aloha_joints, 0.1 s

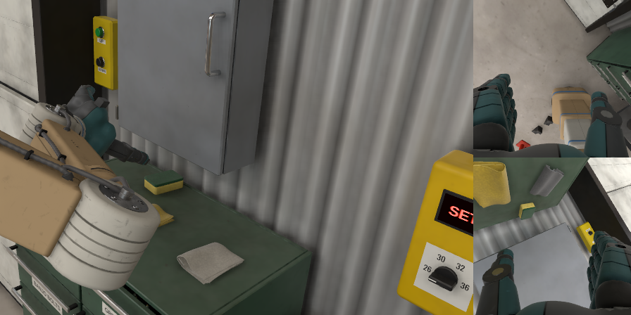R joints -17 65 132 2 -48 7, 517 -458 241, 92 -17 -34, 33 81 48, 156, tips 0 -96 181, 43 93 184, 14 93 184, -14 93 184, -43 93 184. L joints 49 11 44 13 -92 95, 655 242 -13, 0 0 -100, 0 -100 0, 156, tips 0 97 180, 43 -93 183, 14 -93 183, -14 -93 183, -43 -93 183. Torso joints 680. Camera -474 -667 634, 91 -8 -40, -4 -99 9
[0.857, 0.195, 0.773, 0.230, -1.603, 1.663, 1.00, 0.000, 0.097, 0.180, 0.043, -0.093, 0.183, 0.014, -0.093, 0.183, -0.014, -0.093, 0.183, -0.043, -0.093, 0.183, -0.294, 1.141, 2.306, 0.027, -0.843, 0.131, 1.00, 0.000, -0.096, 0.181, 0.043, 0.093, 0.184, 0.014, 0.093, 0.184, -0.014, 0.093, 0.184, -0.043, 0.093, 0.184, 0.680]

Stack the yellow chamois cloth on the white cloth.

[0.858, 0.194, 0.771, 0.230, -1.602, 1.663, 1.00, 0.000, 0.097, 0.180, 0.043, -0.093, 0.183, 0.014, -0.093, 0.183, -0.014, -0.093, 0.183, -0.043, -0.093, 0.183, -0.289, 1.062, 2.310, 0.119, -1.007, -0.011, 1.00, 0.000, -0.096, 0.181, 0.043, 0.093, 0.184, 0.014, 0.093, 0.184, -0.014, 0.093, 0.184, -0.043, 0.093, 0.184, 0.680]
